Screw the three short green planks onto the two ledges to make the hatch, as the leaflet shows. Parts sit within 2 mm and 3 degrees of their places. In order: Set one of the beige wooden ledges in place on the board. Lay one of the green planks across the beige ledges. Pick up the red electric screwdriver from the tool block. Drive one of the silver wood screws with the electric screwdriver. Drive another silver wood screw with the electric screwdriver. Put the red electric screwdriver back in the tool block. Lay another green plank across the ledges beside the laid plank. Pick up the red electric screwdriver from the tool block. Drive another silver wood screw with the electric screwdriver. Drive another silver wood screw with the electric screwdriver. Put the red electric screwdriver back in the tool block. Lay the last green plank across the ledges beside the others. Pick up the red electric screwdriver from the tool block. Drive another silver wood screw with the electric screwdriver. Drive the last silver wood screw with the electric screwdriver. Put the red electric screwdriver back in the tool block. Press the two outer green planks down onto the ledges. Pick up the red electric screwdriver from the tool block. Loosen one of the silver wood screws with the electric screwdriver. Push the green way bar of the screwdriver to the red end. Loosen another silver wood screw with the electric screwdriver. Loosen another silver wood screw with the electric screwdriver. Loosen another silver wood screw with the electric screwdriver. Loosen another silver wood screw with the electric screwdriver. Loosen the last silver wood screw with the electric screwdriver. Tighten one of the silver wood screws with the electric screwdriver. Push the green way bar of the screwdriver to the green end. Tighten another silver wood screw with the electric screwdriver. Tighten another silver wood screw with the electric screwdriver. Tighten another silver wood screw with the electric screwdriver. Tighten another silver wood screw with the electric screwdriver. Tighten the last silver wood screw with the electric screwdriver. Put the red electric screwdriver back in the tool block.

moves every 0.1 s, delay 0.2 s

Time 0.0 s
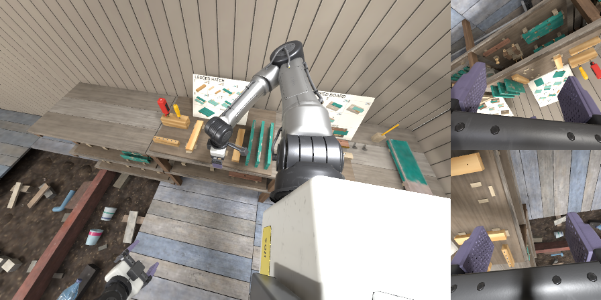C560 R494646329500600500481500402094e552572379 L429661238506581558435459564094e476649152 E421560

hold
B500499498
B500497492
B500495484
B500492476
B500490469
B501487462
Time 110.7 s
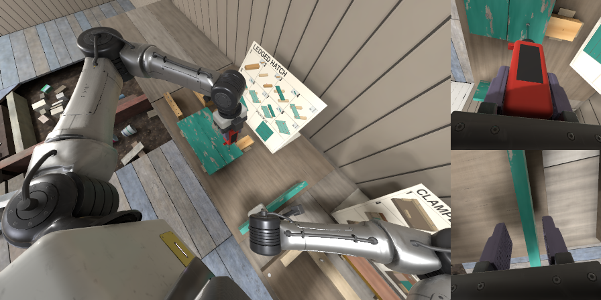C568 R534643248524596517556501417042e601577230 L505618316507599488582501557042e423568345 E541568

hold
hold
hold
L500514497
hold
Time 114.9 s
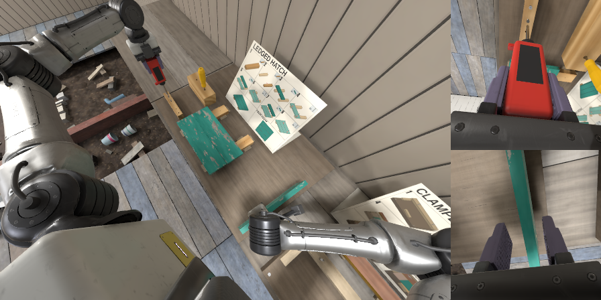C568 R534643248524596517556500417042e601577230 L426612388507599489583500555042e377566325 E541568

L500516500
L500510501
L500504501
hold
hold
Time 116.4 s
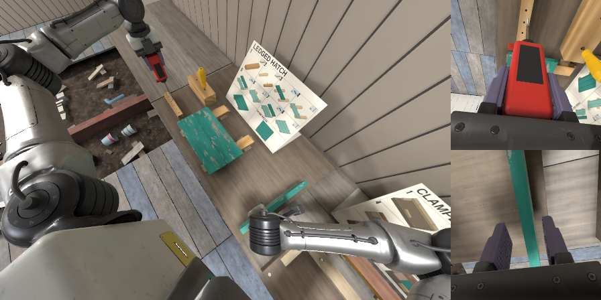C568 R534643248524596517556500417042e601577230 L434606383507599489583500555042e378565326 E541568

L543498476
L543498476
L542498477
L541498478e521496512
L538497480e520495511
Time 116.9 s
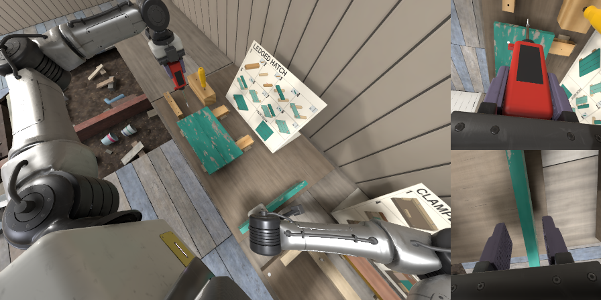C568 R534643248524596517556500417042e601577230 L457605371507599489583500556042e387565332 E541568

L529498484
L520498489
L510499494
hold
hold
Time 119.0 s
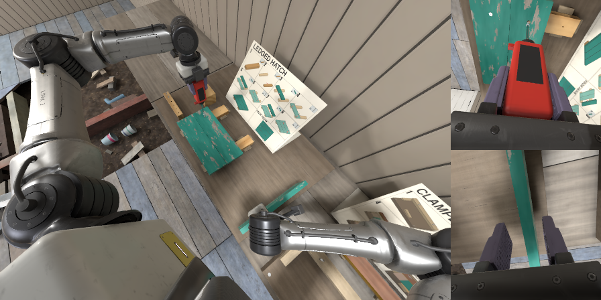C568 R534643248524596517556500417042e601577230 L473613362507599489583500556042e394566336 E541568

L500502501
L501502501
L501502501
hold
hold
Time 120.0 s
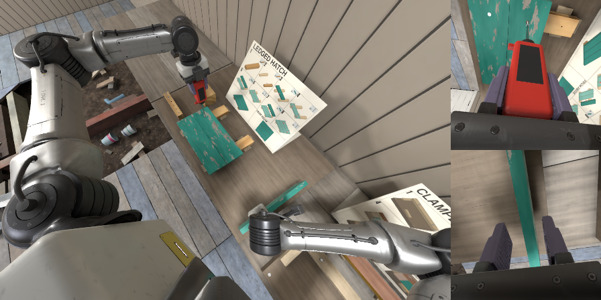C568 R534643248524596517556500417042e601577230 L473614362508599489583500556042e394566336 E541568

hold
L500503499
L500504499
L500506499
L500508499
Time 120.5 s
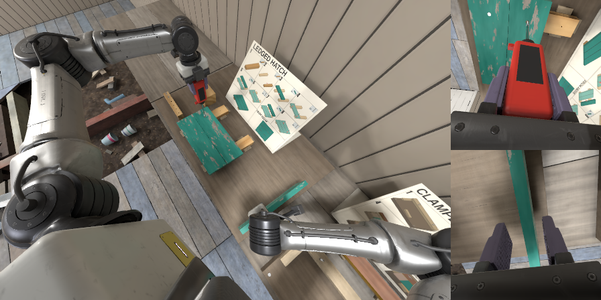C568 R534643248524596517556500417042e601577230 L473614362508599489583500556042e394566336 E541568

hold
L500509498
hold
L499509499
L499509499
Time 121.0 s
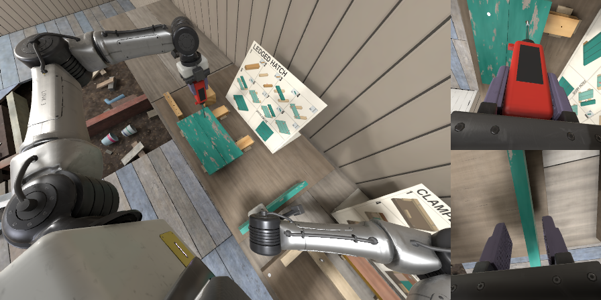C568 R534643248524596517556501417042e601577230 L474614362508599489583500556042e394566336 E541568

L499510498
hold
L500510498
L500510499
L500510499
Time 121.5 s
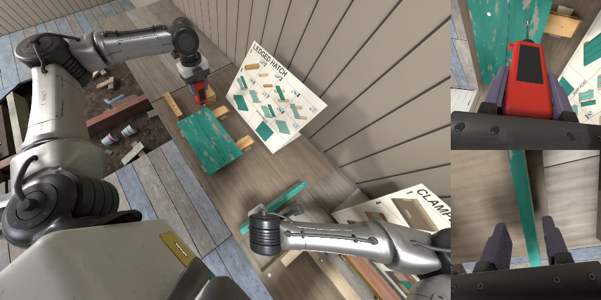C568 R534643248524596517556501417042e601577230 L473614362508599489583500556042e394566336 E541568

L499510498501500500500
L499510498
hold
L500511499
hold
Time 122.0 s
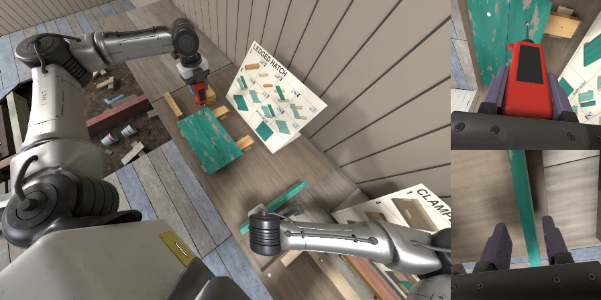C568 R534643248524596517556501417042e601577230 L473615362508599489583500556042e394566336 E541568

hold
L499511498
hold
L500511498
L500511498
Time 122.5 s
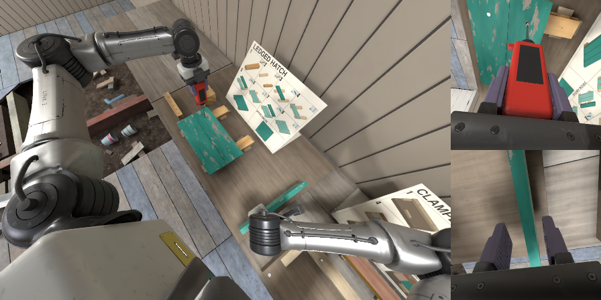C568 R534643248524596517556501417042e601577230 L473615362508599489582500557042e394567336 E541568

hold
L499511498
L499512498
hold
L500512498
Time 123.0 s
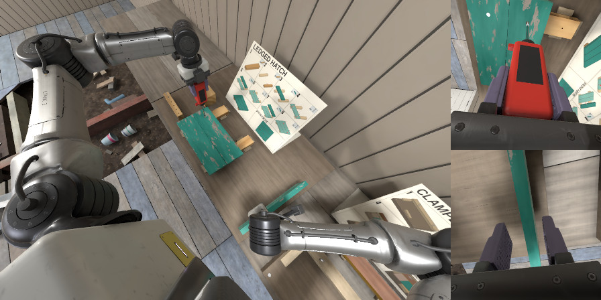C568 R534643248524596517556501417042e601577230 L474616362508599489582500557042e394567336 E541568

L500512498
hold
hold
hold
hold
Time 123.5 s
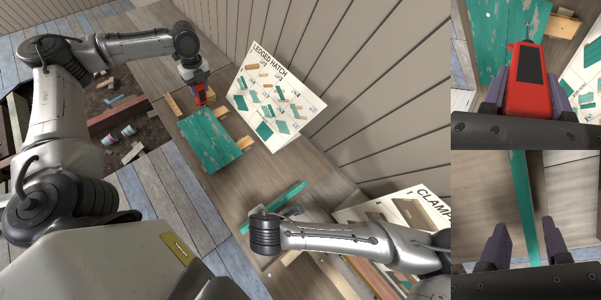C568 R534643248524596517556501417042e601577230 L474616362507599489582500557042e395567336 E541568

hold
hold
hold
hold
hold
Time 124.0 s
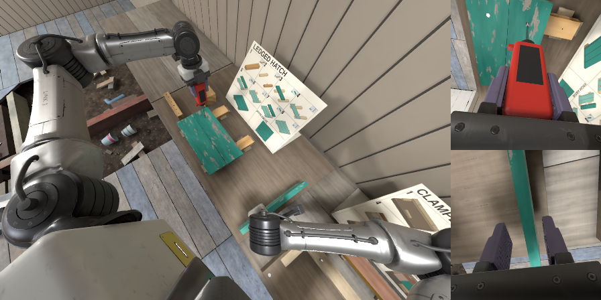C568 R534642248524596517556501417042e601577230 L474616362507599489582500557042e395567336 E541568

hold
L500510499
L501510499501502500500
L501511498
hold
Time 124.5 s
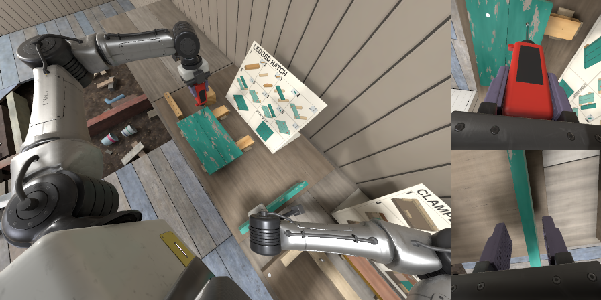C568 R534642248524596517556501417042e601577230 L474617362507599489582500557042e395567336 E541568

L500511498
hold
L500511498
L500512498
hold
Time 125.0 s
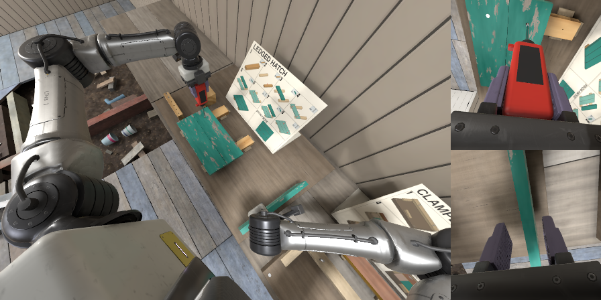C568 R534643248524596517556501417042e601577230 L474617362507599489583501556042e395567336 E541568

L500512498
L500512498
L500512498
L500513498
hold
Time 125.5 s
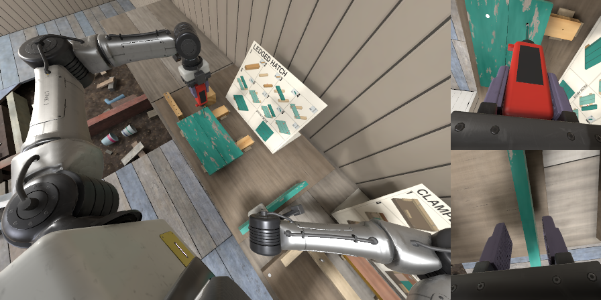C568 R534643248524596517556501417042e601577230 L474617362507599489583501556042e395567336 E541568

L500513498
L500513498
L500513498
L500513498
L500514498
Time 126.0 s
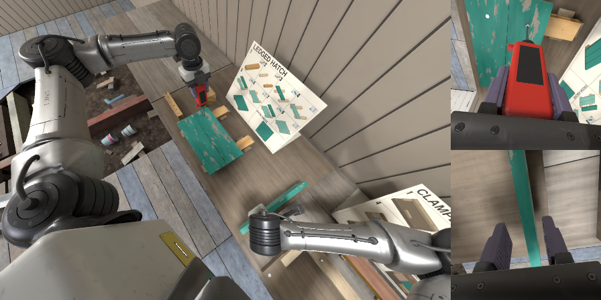C568 R534643248524596517556501417042e601577229 L474618362507599489583501556042e395567336 E541568

hold
L500514498
L500514497
L500514497
hold
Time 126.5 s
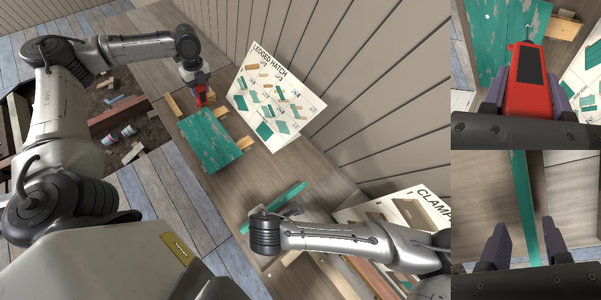C568 R534643248524596517556501417042e601577229 L474618362507599489582501557042e395568336 E541568

L500515498
hold
L500515497
L500515497
hold
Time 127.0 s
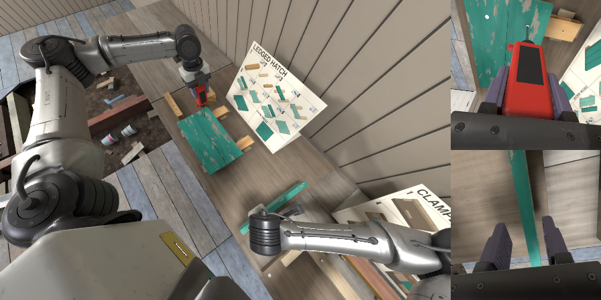C568 R534643248524596517556501417042e601577229 L474618362507599489582501557042e395568336 E541568

L500515497
L500515497
L500516497
hold
hold
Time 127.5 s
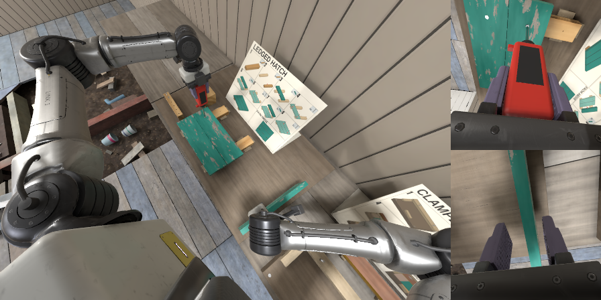C568 R534643248524596517556501417042e601577229 L474619362507599489582501557042e395568336 E541568

hold
hold
hold
hold
hold
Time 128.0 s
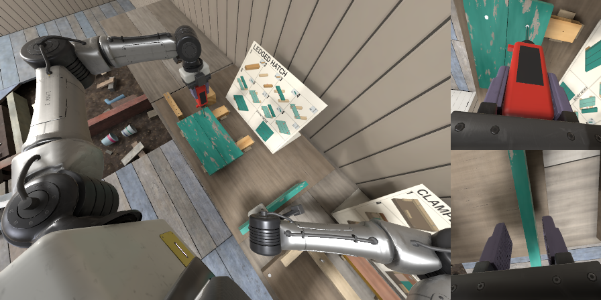C568 R534643248524596517556501417042e601577229 L474619362507599489582501557042e395568336 E541568

L500514497
hold
hold
hold
hold
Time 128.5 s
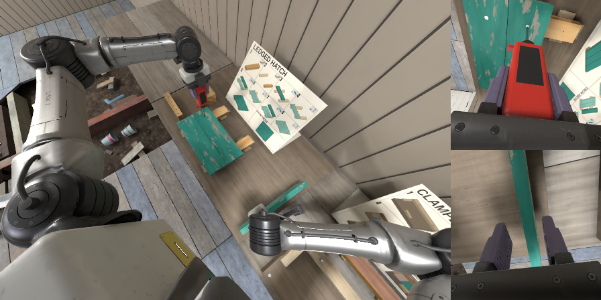C568 R534642248524596517556501417042e601577229 L474620362507599489582501557042e395568336 E541568

hold
hold
hold
hold
L500513497
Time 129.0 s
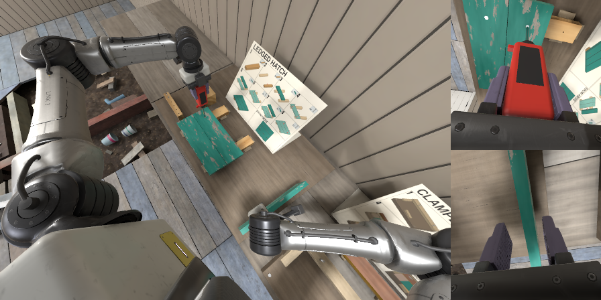C568 R534642248524596517556501417042e601577229 L474620362507599489582501557042e395568336 E541568

hold
hold
hold
hold
L500511497
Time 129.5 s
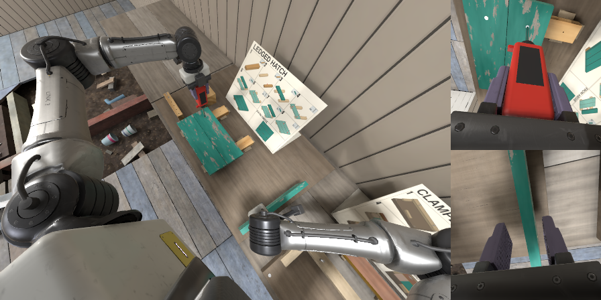C568 R534642248524596517556501417042e601577229 L474620362507599489582501557042e395568336 E541568

L500500498
L499487500501501500500
L493475511
Re500500500 L485470525e496489498
L479477535e496491498
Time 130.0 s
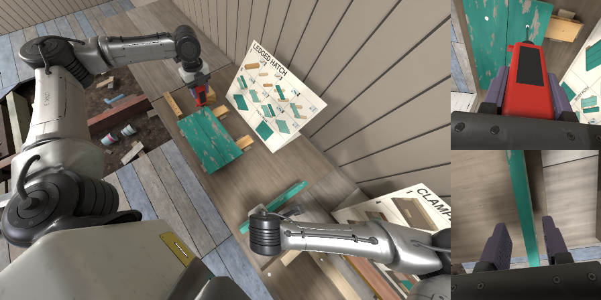C568 R534642247524596517556500417042e601576230 L473616363506599490583500556042e394567337 E541568

L476486539501500500500e498495499
L475492540e500498500
L474494541e503497501
L474496542
L478498543
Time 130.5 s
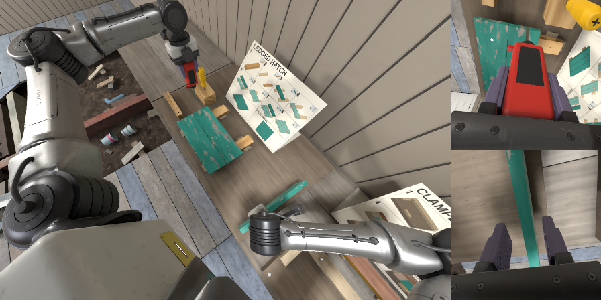C568 R534642248524596517556500417042e601577230 L461607382507599490583500556042e394564336 E541568

L489501545
L501501547
L511501545
L517501541
L515501531
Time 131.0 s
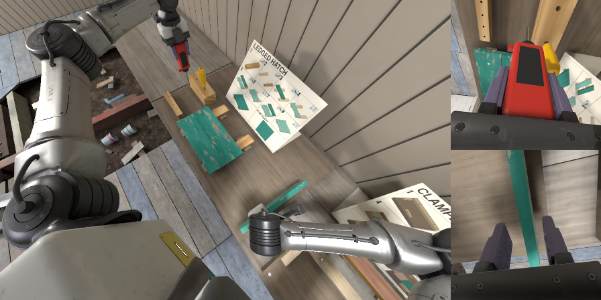C568 R534642248524596517556500417042e601576230 L454607406507599490583500556042e410564343 E541568

L511501521
L506501511
hold
hold
L500499500
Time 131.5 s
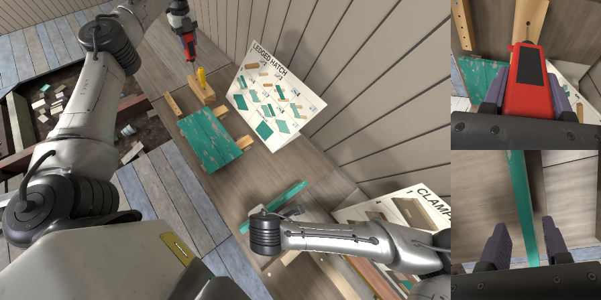C568 R534642248524596517556500417042e601576230 L460608418507599491583500556042e429564346 E541568

L500500500
L500506500
L500513501
L500517501
L500519500
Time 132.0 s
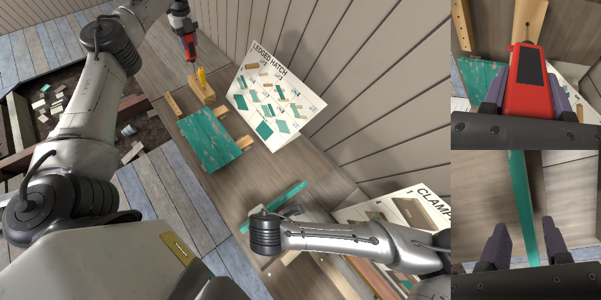C568 R534642248524596517556500417042e601576230 L460610418506599491583500556042e428565346 E541568

L500524500
L500530500
L500530500
L499524501
L500512501
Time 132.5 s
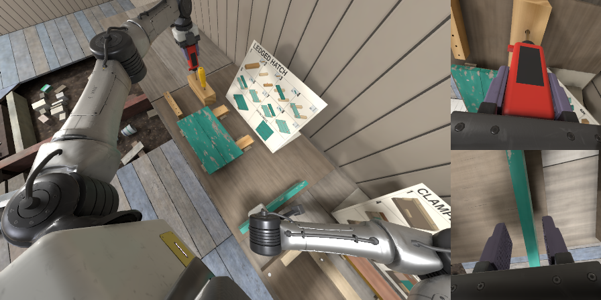C568 R534642248524596517556500417042e601576230 L460624418507599491583500556042e429572346 E541568

L500503501
hold
hold
hold
hold
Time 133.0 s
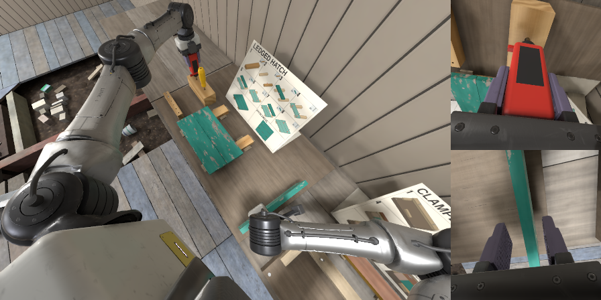C568 R534642248524596517556500417042e601576230 L460629418507599491583500556042e431574346 E541568

L499498501
hold
hold
hold
R504510503499501502500 L499499501500500501524
R507520506498501503500
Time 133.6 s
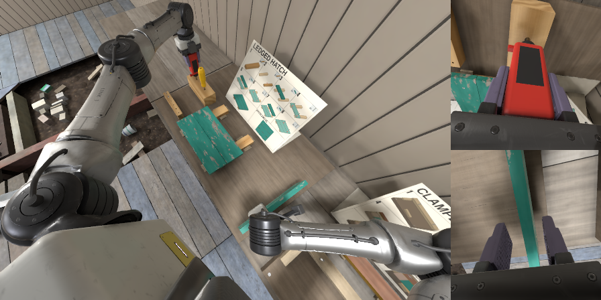C568 R534642248524596517556500417042e601576230 L459629418507599491583500556042e430574346 E541568

R508526505498500503500
R505526505
R504523503
R503518502
R503509501
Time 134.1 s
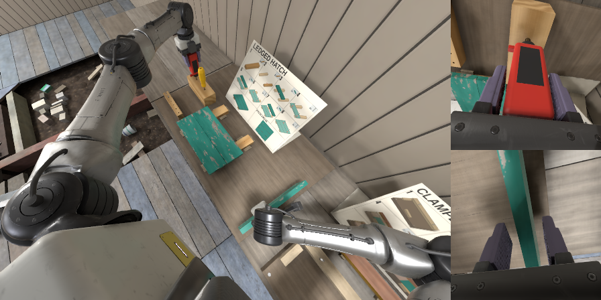C568 R537652250521597514555500417042e603582226 L459628419506599490583500556053e431574346 E541568

hold
R500500501500500500500
R499500500500500500468
hold
R500500500
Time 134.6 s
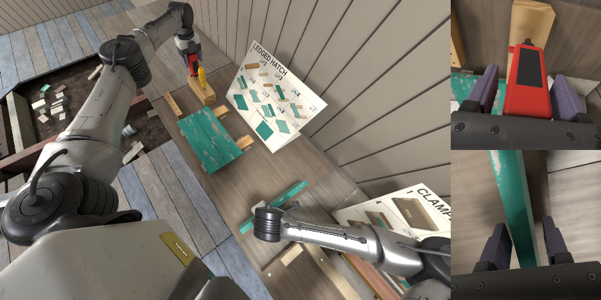C568 R538657250521597514555500417042e603585225 L459628419506599491583500556066e431574346 E541568

hold
hold
hold
hold
hold
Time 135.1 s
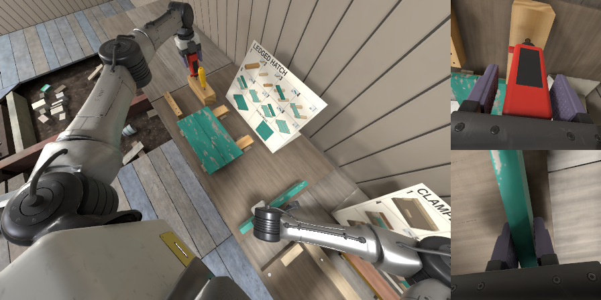C568 R538657250521597514555500417018e603585225 L459628419506599491583500556066e431574346 E541568

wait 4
L500501499
hold
L500500500
Le501496500
hold
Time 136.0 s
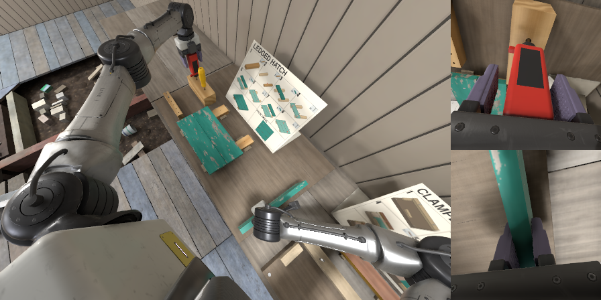C568 R538657250521597514555500417018e603585225 L459629418506599491583500556066e430574346 E541568

R500497500
R500485500
R501470500
R501456500
R500449502500499499500
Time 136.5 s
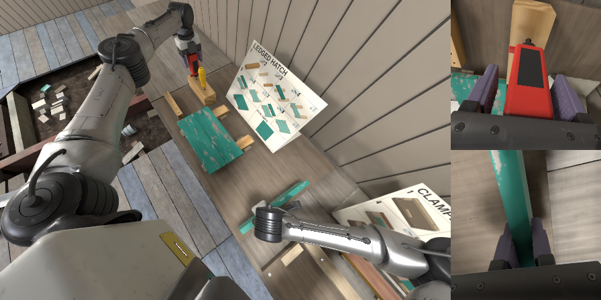C568 R538653250520597514555500417018e604583225 L459629418506599491583500556066e431573346 E541568

R499453508499495495500
R498462514498492492500
R496477520498489489500
R496490523498487487500
R496497524498486487500
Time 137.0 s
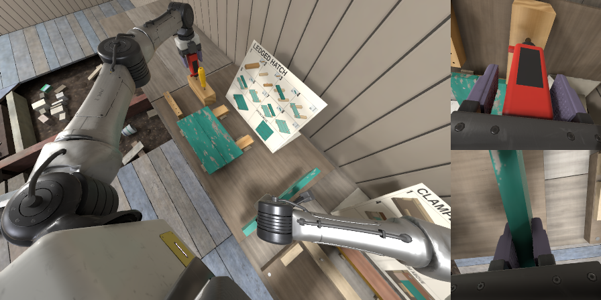C568 R538630254527595514562494422018e603565229 L459629418506599491583500556066e431573346 E541568

R496497523498486487500
R497497523498487487500
R497497524498487487500 L500498500
R496496524498487487500 L500485500
R495496523498486487500 L501471499500500500528
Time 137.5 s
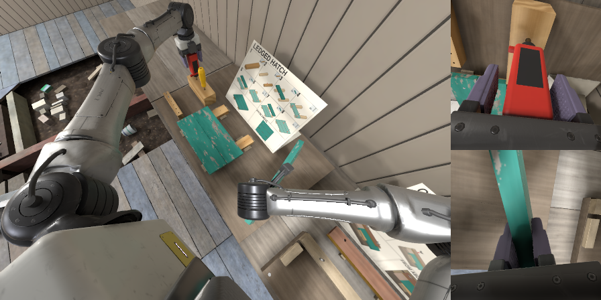C568 R536628267545587519576474441018e590557243 L459629418506599491583500556066e431573346 E541568

R495496524498486487500 L506463492
R496497524498487487500 L513463482499500502500
R495497523498487487500 L522477470498500504500
R496496523498486487500 L529493461498500505500e484494499
R496496524499486487500 L531501456498501506500e490496498
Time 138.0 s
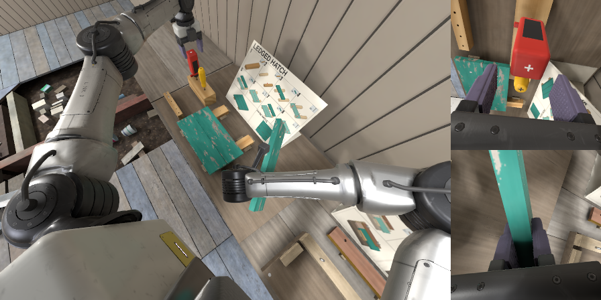C568 R533627282560575530580450466018e574551255 L465612411503599490583503556077e422566345 E541568

R495496524499487487500 L532502456498501506500e496497499
R494497524498487487500 L532502457498500505500e501499500
R495496524498487487500 L532501457497500505500e507498501
R495496524498486488500 L532502456497500506500
R495496524498486488500e487505506 L533502456497500506500
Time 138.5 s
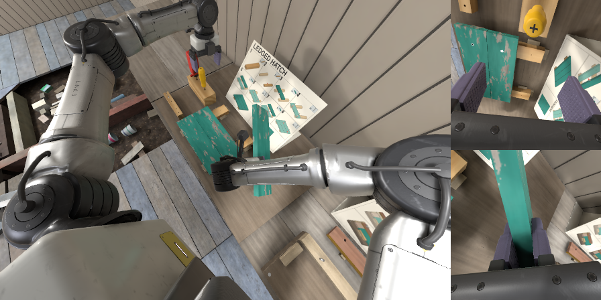C568 R530626295567561543571430489018e561546261 L482612388492599487582514555094e420564345 E541568

R494496524499487487500e493509505 L533502456498501505500
R494497524499487487500e494513505 L533501456498501505500
R494497524498486487500e500516503 L532500457497500506500
R494497524498486487500e502516502 L532501457497500506500
R495497523498487488500e500514502 L532501456498500505500
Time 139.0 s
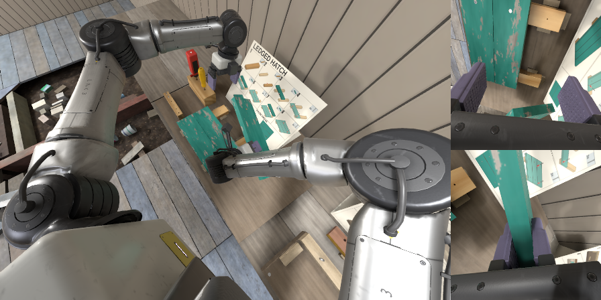C568 R527625307567548557554416507018e557549263 L498613366482597484581524554094e428564346 E541568

R494497521499488489500e498509502 L531501457498500505500
R495498517499490491500e499505501 L530501459498501506500
R497498512500493494500e498503501 L529501461498501505500
R499498506500497497500e501503500 L523500469498500504500
Re501502500 L516500479
